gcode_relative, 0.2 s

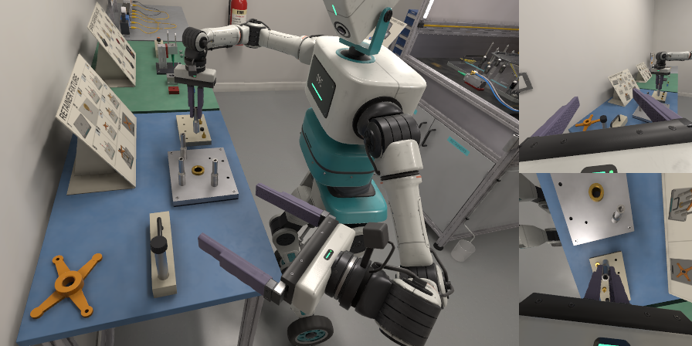R 481 -243 128, 0 0 -100, 98 -22 0, 16. L 396 435 344, 73 -68 -7, -68 -73 2, 128. Base. Camera 446 761 709, -17 -75 -64, -99 13 11

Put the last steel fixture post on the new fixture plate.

T1 G91 G1 X-7.9 Y19.7 Z0.3 A-0.1 B-0.1 C8.0 S0.3
